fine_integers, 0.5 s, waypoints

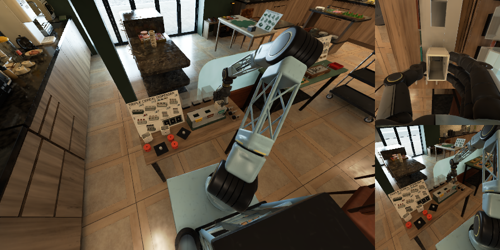R 701 -333 178, 4 1 -100, 99 12 4, 44, tips 0 -35 176, 30 32 178, 0 32 178, -30 32 178. Base. Camera 10 181 938, 57 -18 -80, -30 -96 0
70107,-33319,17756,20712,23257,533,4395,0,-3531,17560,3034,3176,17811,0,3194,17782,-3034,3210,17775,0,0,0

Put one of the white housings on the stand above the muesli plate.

70133,-33320,17576,20709,23247,538,4822,0,-3696,17559,3034,3433,17821,0,3351,17789,-3034,3367,17779,16,0,5
